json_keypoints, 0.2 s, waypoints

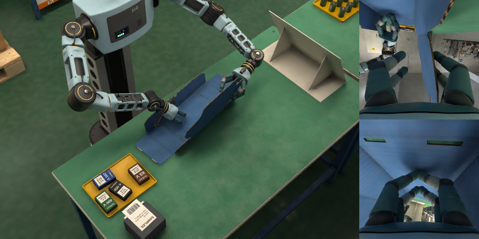R 441 13 826, 20 56 -81, -97 -2 -25, 0, tips 19 -6 130, 19 2 128, -19 5 131, -19 -5 131. L 534 211 935, 19 -97 -16, 97 21 -11, 50, tips 19 33 131, 19 -33 131, -19 -32 131, -19 32 131. Base. Camera 1423 -817 2500, -46 39 -80, 65 76 -1
{"right": {"points": [417.0, -54.2, 922.1, 450.2, 13.2, 828.0, 430.9, 12.8, 823.0], "thumb": [18.6, -6.3, 130.3], "index": [18.6, 2.4, 128.1], "middle": [-18.6, 4.8, 131.2], "ring": [-18.6, -4.5, 131.0]}, "left": {"points": [511.9, 327.1, 954.4, 568.2, 218.0, 930.9, 500.4, 203.6, 938.8], "thumb": [18.8, 32.5, 131.2], "index": [18.6, -33.5, 131.3], "middle": [-18.6, -32.4, 130.9], "ring": [-18.6, 32.3, 130.9]}, "base": [0.0, 0.0, 0.000]}

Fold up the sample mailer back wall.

{"right": {"points": [418.6, -55.6, 912.8, 451.5, 11.9, 818.6, 431.9, 11.5, 813.7], "thumb": [18.6, 19.1, 114.8], "index": [18.6, -29.8, 103.9], "middle": [-18.6, -32.3, 101.5], "ring": [-18.6, 32.0, 101.4]}, "left": {"points": [498.5, 324.2, 964.5, 551.8, 214.6, 936.7, 483.1, 203.5, 935.9], "thumb": [18.9, 32.3, 131.2], "index": [18.6, -33.5, 131.2], "middle": [-18.6, -33.2, 131.0], "ring": [-18.6, 29.2, 130.8]}, "base": [0.0, 0.1, 0.000]}
